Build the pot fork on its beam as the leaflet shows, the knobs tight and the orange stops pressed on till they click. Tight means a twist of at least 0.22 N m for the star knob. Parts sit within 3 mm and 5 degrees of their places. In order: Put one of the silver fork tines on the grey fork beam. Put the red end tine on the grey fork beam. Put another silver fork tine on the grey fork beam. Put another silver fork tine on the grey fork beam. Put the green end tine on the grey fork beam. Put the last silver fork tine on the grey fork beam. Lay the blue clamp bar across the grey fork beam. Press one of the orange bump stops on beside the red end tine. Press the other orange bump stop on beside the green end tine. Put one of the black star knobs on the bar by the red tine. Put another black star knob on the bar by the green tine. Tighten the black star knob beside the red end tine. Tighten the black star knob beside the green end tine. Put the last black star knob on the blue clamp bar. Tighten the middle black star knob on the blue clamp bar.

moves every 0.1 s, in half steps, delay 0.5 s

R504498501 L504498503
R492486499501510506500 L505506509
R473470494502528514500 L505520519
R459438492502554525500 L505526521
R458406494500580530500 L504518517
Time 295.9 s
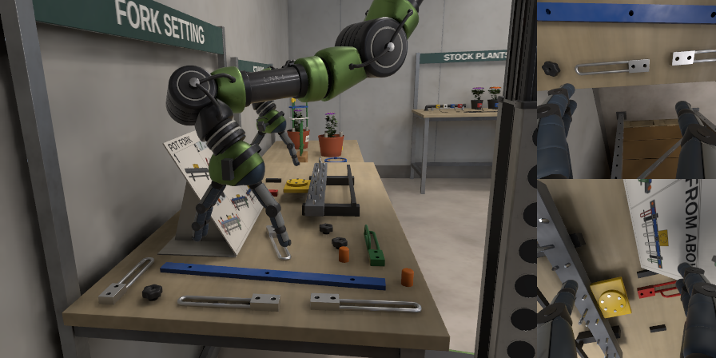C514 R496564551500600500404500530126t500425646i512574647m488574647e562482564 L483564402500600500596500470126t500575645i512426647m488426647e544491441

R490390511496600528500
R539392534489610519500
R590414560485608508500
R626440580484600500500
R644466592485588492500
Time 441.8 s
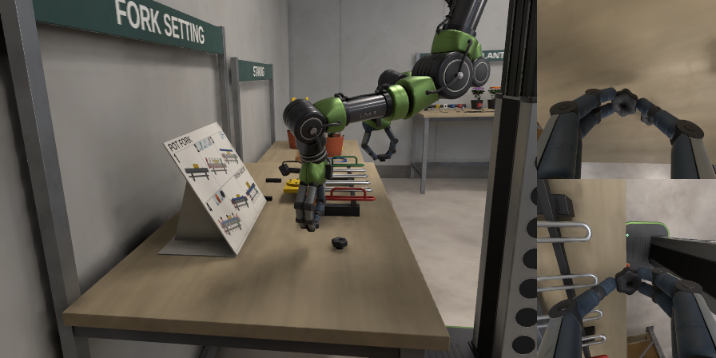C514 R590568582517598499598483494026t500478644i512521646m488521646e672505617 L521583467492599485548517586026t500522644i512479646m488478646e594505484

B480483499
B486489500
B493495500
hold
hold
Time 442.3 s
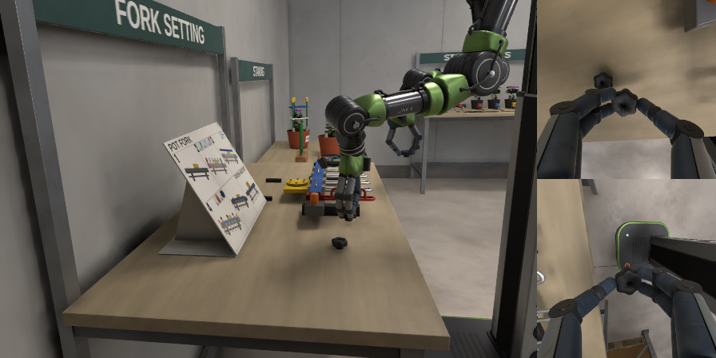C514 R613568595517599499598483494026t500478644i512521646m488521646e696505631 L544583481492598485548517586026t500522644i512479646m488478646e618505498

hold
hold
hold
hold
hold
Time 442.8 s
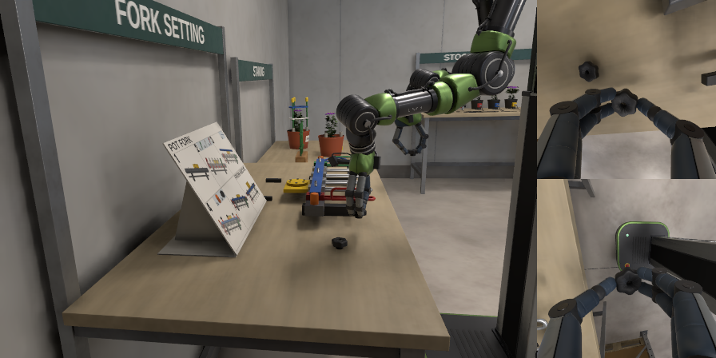C514 R618568599517599499598483494026t500478644i512521646m488521646e703505635 L549583484492598485548517586026t500522644i512479646m488478646e625505502

hold
hold
R494478501 L500472500500498500500
R480458503 L501442504498494502500t500486496
R443452509 L494404513497488505500
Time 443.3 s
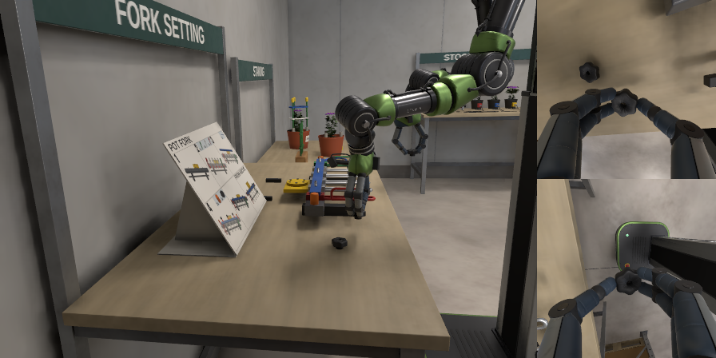C514 R618568598517598499598483494026t500478644i512521646m488521646e703505635 L549583484492599485548517586026t500522644i512479646m488478646e625505502

R404460518500502500500 L488384528495480507500
R372476523500504500500 L482394550495468509500
R354486526500506500500 L478422566497458507500
R346494525500506500500 L477454581499446504500t500487495i500510497m500512496
R346496525500506502500 L476474587498436500500
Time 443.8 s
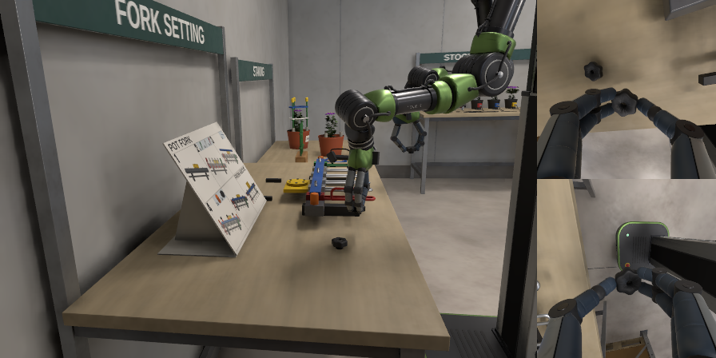C514 R616565599517598499598483494026t500478644i512521646m488521646e703505635 L548578484492598484546518587026t500522645i512479646m488478646e626506502

R346496527500506502500 L474488589498424498500t500487496m500511497
R348496527500506502500 L472494588498412498500
R348496527500506502500 L467496586500402498500
R348498525500506502500 L463498583500396498500
R350498526500506502500 L459498582502394500500
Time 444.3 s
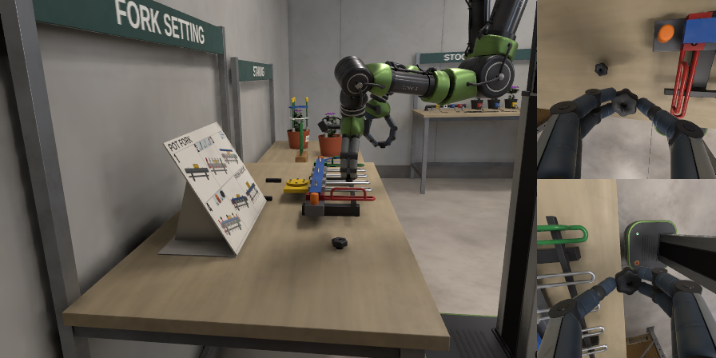C514 R589561603518598498598482491026t500478644i512521646m488521646e684510623 L544562495492598479522522595026t500522645i512479646m488478646e629507506

R356502524500506502500 L455500584503394504500
R384508521 L456504588505396505500
R417512515 L456506590506400509500
R455510509 L465510583508416509500
R480506503 L473510569508434509500
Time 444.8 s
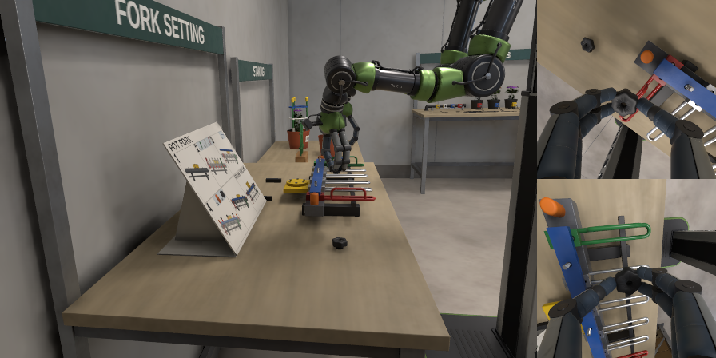C514 R558561608518598497597482487026t500478644i512521646m488521646e654509618 L537561511509597477461524589026t500522645i512479646m488478646e626506510

L485508545507458507500
R502500500
hold
hold
hold
